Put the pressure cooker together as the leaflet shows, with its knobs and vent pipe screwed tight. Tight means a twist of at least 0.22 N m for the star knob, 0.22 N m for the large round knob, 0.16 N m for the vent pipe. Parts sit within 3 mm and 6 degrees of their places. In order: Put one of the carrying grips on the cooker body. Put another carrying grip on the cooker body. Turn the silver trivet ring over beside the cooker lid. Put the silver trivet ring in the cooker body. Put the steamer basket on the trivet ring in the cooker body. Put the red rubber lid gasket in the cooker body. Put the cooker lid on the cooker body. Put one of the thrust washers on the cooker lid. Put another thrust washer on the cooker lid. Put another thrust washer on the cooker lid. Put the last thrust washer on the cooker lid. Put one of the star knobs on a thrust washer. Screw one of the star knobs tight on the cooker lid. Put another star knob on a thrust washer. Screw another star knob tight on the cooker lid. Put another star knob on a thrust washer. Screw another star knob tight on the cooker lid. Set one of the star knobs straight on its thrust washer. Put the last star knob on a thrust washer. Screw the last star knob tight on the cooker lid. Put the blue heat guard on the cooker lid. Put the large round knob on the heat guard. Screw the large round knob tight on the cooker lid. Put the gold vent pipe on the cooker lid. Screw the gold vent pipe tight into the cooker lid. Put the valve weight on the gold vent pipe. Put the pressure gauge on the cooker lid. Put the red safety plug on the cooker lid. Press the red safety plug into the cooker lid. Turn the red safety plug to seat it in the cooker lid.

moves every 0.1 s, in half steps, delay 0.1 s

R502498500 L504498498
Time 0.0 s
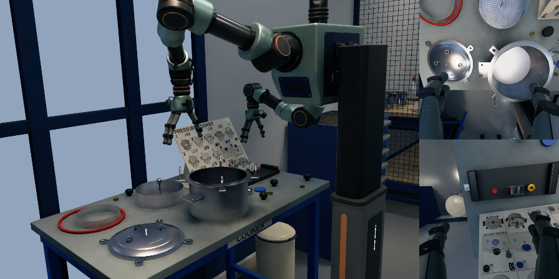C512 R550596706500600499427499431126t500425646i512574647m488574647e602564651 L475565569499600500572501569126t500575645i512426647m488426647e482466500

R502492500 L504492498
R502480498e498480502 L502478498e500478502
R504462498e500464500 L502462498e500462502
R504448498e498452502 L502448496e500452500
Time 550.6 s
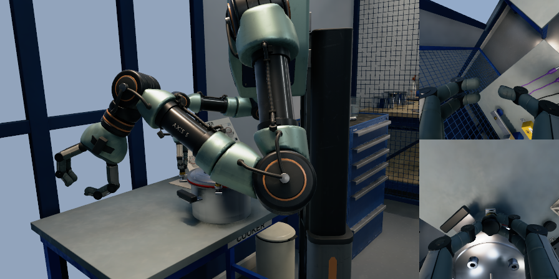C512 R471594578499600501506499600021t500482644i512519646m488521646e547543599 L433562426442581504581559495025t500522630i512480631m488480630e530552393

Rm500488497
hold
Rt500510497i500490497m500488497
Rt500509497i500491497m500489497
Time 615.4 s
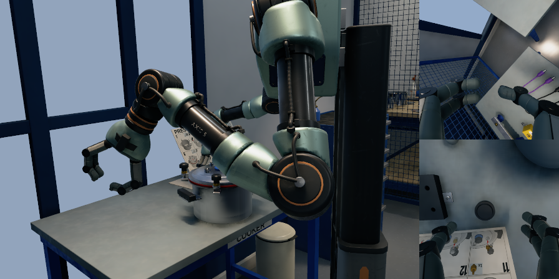C512 R496622641500600498431499428104t500439646i512560647m488560647e560537599 L444562433443581512579559484025t500522630i512480631m488480630e536552388

Rt500505500i500488500m500488500
R502498498502500500500t500506500i500489500m500489500
R502498498t500507500i500489500m500488500
Rt500508500i500495500m500495500
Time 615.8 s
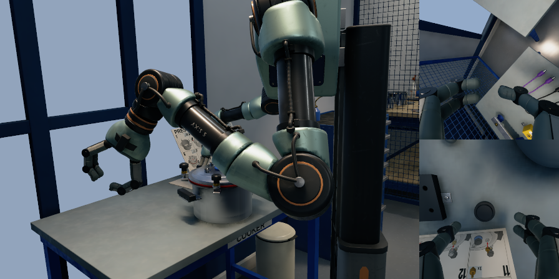C512 R496623641500600498431499428084t500446646i512547647m488546647e560538599 L444562433443581512579559484025t500522630i512480631m488480630e536552388

Rt500509500i500495500m500495500
Rt500509500i500496500
Rt500498500i500499500m500499500
Rt500502500i500494500m500495500
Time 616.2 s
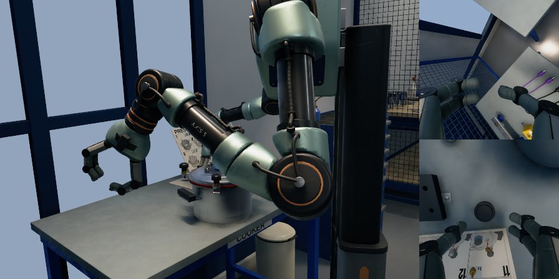C512 R496623641501600499431499428066t500456646i512540647m488539647e560538599 L444562433443581512579559484025t500522630i512480631m488480630e536552388

R504502498t500504500i500499500m500499500
R510516501t500504500
R516530501t500500499i500501500
R516544501t500502500
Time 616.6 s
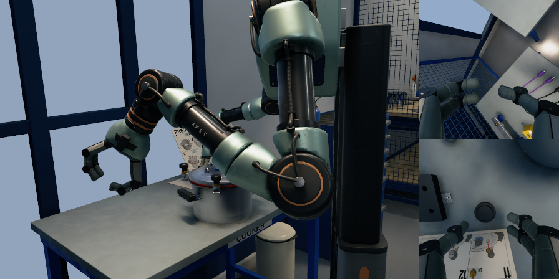C512 R497624641501600499431499428061t500459646i512537647m488537647e559538599 L444562433443581512579559484025t500522630i512480631m488480630e536552388

R510548499
R504538498
R502526498
R502512500
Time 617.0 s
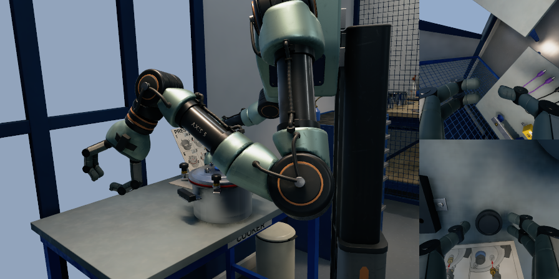C512 R499634641501600498431499428060t500460646i512538647m488538647e556541595 L444562433443581512579559484025t500522630i512480631m488480630e536552388

hold
hold
Rt500502500i500498500m500498500
Rt500510500i500490500m500490500
Rt500512500i500488500m500488500
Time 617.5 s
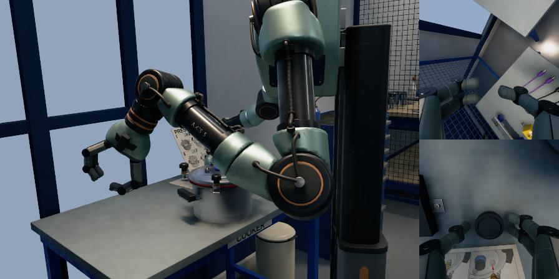C512 R499636642500600499431499428059t500461646i512537647m488537647e554542595 L444562433443581512579559484025t500522630i512480631m488480630e536552387

Rt500512500i500488500m500488500
Rt500502499i500498499m500498499
Rt500506498i500495498m500496499
Rt500513496i500490497m500492498
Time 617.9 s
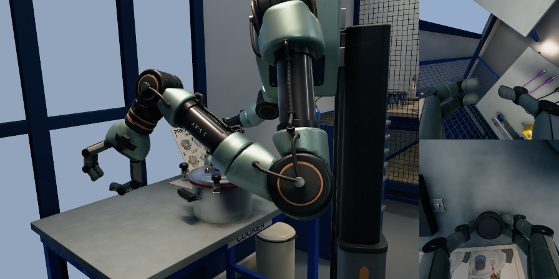C512 R499636642501600499431500428040t500470646i512528647m488527647e554542595 L444562433443581512579559484025t500522630i512480631m488480630e536552388

Rt500517495i500487497m500489497
hold
R502488498t500516495i500486497m500488497
R500478498
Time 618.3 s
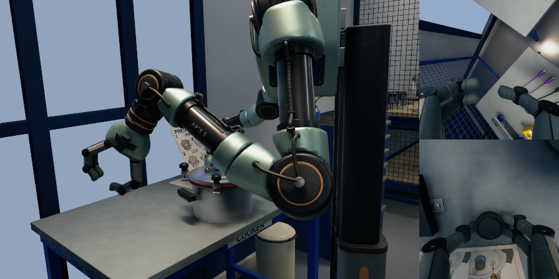C512 R499636642501600499431500428037t500472645i512528646m488526646e554542595 L444562433443581512579559484025t500522630i512480631m488480630e536552388

R502460498500496500500
R504446498500492500500
R504424502500480500500
R502406500498466500500
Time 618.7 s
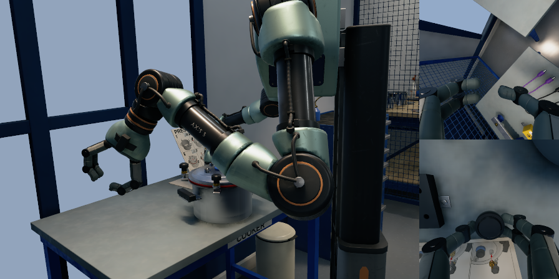C512 R499628641501600499433500426037t500472645i512527647m488526646e559539598 L444562433443581512579559484025t500522630i512480631m488480630e536552388

R500394496498450500500
R499392492500436500500
R500394478500426500500
R504402460498420500500
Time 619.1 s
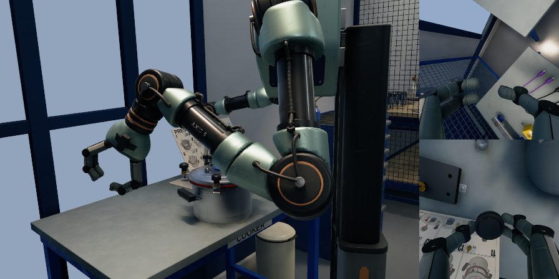C512 R499608641501600500462500408037t500472645i512527647m488526646e569528607 L444562433443581512579559484025t500522630i512480631m488480630e536552388

R508412438498410496500
R511430421497406492500
R512450409493404491500
R511466401489402491500
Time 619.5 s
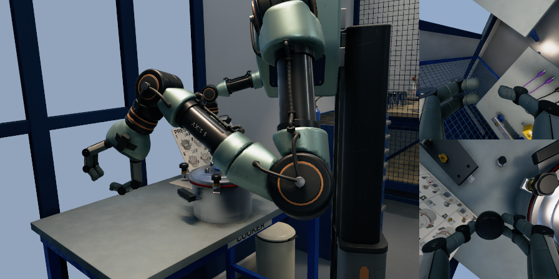C512 R499590629504600500523499403037t500472645i512527647m488526646e574509616 L444562433443581512579559484025t500522630i512480631m488480630e536552388

R511478397488404495500
R513486397490408499500
R517488395493412505500
R516488391495418510500
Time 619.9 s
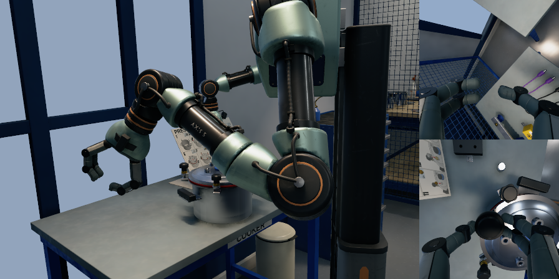C512 R501585608509600498580492441037t500472645i512527647m488526646e575507617 L444562433443581512579559484025t500522630i512480631m488480630e536552388

R516488391497428510500
R514490393501438510500
R511490405503452508500
R509490422502468504500
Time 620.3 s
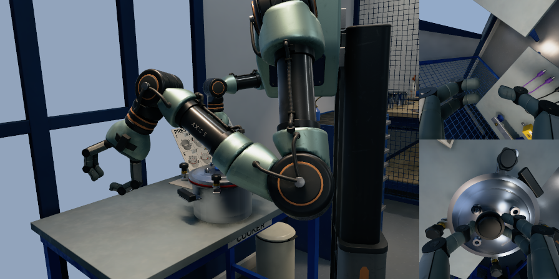C512 R504583584502600500600498491037t500472645i512527647m488526646e579517611 L444562433443581512579559484025t500522630i512480631m488480630e536552388

R507498442500480500500
R507508465500490498500
R504508482
hold
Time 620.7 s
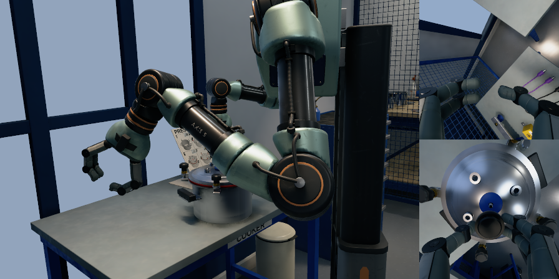C512 R506583572501600501600499508037t500472645i512527647m488526646e582539593 L444562433443581512579559484025t500522630i512480631m488480630e536552388

hold
R504500500
hold
R503500512498504500500
